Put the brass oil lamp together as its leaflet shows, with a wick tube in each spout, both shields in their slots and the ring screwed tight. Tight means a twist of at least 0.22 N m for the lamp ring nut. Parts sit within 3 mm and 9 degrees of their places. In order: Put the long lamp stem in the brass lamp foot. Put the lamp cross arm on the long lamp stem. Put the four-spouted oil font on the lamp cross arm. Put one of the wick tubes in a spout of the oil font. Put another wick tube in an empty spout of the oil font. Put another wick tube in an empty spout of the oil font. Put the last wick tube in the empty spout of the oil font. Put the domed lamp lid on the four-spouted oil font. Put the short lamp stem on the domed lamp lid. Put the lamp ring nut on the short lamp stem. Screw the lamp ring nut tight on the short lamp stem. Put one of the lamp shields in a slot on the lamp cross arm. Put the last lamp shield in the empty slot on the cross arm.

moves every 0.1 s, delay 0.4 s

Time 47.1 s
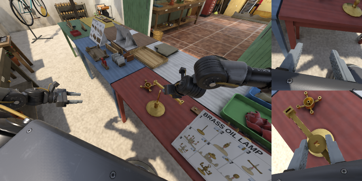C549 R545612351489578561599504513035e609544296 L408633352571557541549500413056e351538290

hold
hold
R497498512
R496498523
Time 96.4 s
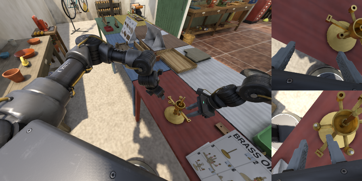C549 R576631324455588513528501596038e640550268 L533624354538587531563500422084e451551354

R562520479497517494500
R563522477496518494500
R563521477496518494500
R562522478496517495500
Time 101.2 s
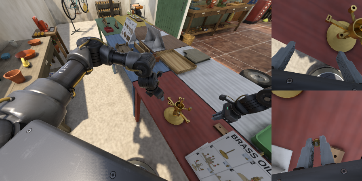C549 R619647327478597514556500583014e644556261 L533627354538587531562500422084e451554354

R455485538500489500500
R457484536500490500500
R462486530501492499500
R468489525501494500500
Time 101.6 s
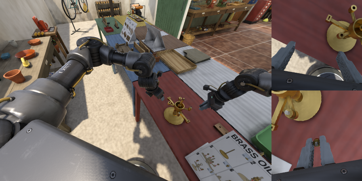C549 R602642341476597510539501592014e631553278 L533626354538587531563500422084e451554354

R481493515
hold
hold
R501500499500500500500
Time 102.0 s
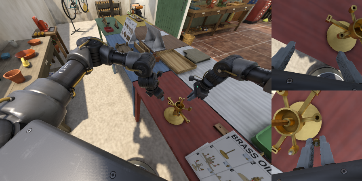C549 R585636355475597506526501597014e615550293 L533626354538587531563500422084e451553354

hold
R498500500
R496499501
R495499500500500499500
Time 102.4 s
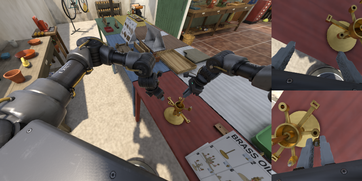C549 R580635359475597506524500597014e609549296 L533626354538587531562500422084e451553354

R496500500
R496500500
R496500500
R495500500
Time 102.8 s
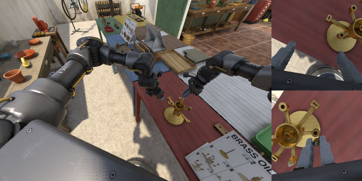C549 R580635359475597506524500597014e609549296 L533626354538587531563500422084e451553354

R494500500500500499500
R495501500
R497503500
R499506500
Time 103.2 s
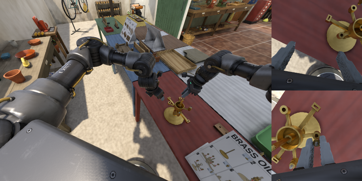C549 R578634359476597506524500597014e608549297 L533626354538587531563500422084e451554354

R500507500
R500506500
R500506500
R500506499
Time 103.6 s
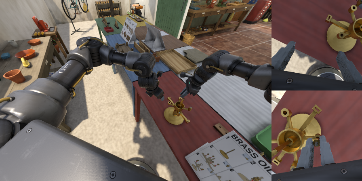C549 R576635359477597506524500597014e607549297 L533626354538587531563500422084e451554354

R500506499
R500506499
R500506500
R500505499
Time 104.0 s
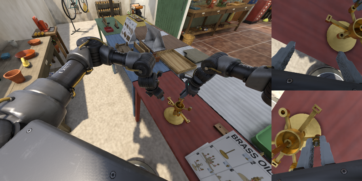C549 R576638359477597506524500597014e606551298 L533626354538587531563500422084e451553354

R500503499
hold
hold
R500501499499500500524
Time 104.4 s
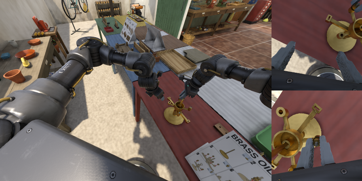C549 R576640359477597506524500597014e607552298 L533626354538587531563500422084e451553354

hold
hold
hold
hold
hold
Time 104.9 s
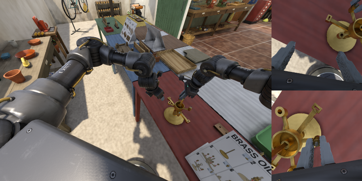C549 R576641359476597506524500597014e606553298 L533626354538587531563500422084e451554354

R502493500 L494497501
R504481498 L484492504
R513474495500502499500 L471486508
R523476491499505499500 L462482511
R538488485498509498500 L455479513
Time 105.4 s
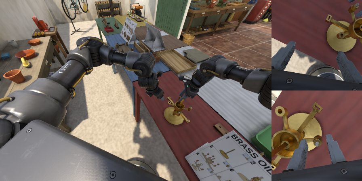C549 R576641359477597505524500597038e606553298 L533626354538587531563500422084e451554354

R550503480498513498500 L452477516
R559514474498515497500 L452477518
R562519469497517497500 L455480518
R561519465497517497500 L466484514
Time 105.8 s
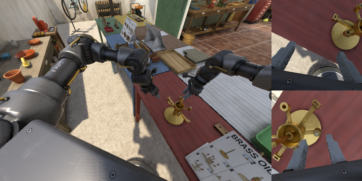C549 R581633357478597506526500596038e610547295 L524622356538587531563500422084e441551354

R558518462497518497500 L481491508
R555516459497518496500
R554517456496518496500 L501500500
R552518453496517497500
